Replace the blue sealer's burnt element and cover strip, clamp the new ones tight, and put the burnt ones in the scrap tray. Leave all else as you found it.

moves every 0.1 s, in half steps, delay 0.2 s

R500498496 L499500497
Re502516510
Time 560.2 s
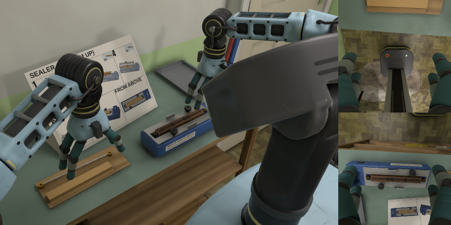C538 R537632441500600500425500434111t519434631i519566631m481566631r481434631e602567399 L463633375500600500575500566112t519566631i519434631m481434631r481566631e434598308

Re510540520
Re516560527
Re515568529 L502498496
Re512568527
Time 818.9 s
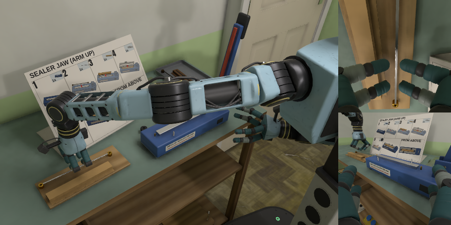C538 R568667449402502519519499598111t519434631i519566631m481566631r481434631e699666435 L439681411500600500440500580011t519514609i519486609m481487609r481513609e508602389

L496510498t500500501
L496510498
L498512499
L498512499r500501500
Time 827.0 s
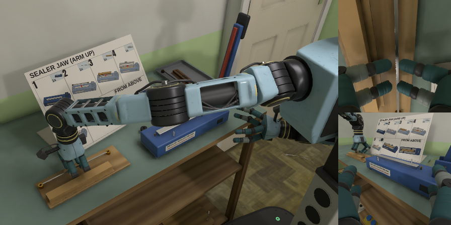C538 R568667449402502519519499598111t519434631i519566631m481566631r481434631e699666435 L437686411500600500440500580010t519513609i519488609m481488609r481512609e507606392

L504498502
L506498507502496501500
L508498510
L510498511502494501500
L510498511500494500500
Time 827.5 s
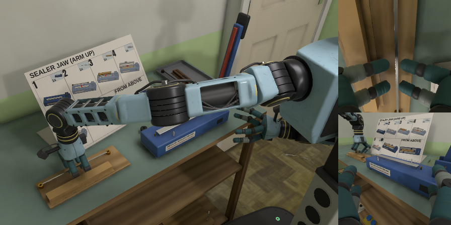C538 R568667449402502519519499598111t519434631i519566631m481566631r481434631e699666435 L437686412500600500439500579012t519514609i519486609m481486609r481514609e507605391

hold
L505500504
L503504503
L502508501
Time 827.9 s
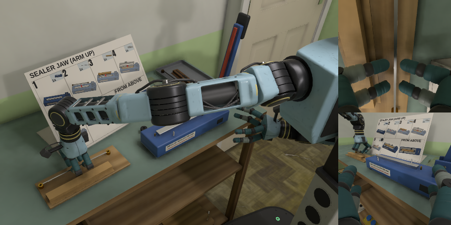C538 R568667449402502519519499598111t519434631i519566631m481566631r481434631e699666435 L439686413500600500437500577012t519514609i519486609m481486609r481514609e507604391

L502510501
L503508499
L503506499
L503504499
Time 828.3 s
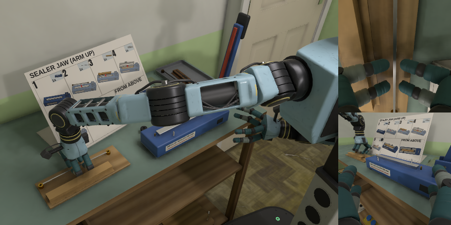C538 R568667449402502519519499598111t519434631i519566631m481566631r481434631e699666435 L439688414500600500437500577012t519514609i519486609m481486609r481514609e507605391

L502504501
L502504501
hold
hold
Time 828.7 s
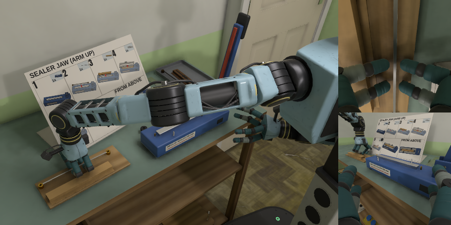C538 R568667449402502519519499598111t519434631i519566631m481566631r481434631e699666435 L439689413500600500437500577012t519514609i519486609m481486609r481514609e507606392

hold
Lt500499500i500501500m500501500r500499500
Lt500495500i500505500m500505500r500495500
hold
Lt500495500i500505500m500505500r500495500
Lt500495500i500505500m500505500r500495500
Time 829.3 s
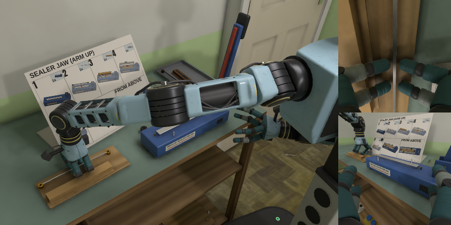C538 R568667449402502519519499598111t519434631i519566631m481566631r481434631e699666435 L439689414500600500437500577008t519512609i519488609m481488609r481512609e507606392

Lt500495500i500505500m500505500r500495500
Lt500499499i500501499m500501499r500499499
Lt500498497i500503496m500503496r500497496
Lt500498496i500505495m500505495r500496495
Li500505496
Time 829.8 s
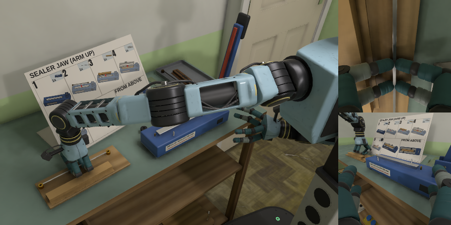C538 R568667449402502519519499598111t519434631i519566631m481566631r481434631e699666435 L439689414500600500437500577001t519508610i519491610m481491610r481508610e507606392

Lt500498498i500504497m500504497r500496497
Lt500498499
hold
hold
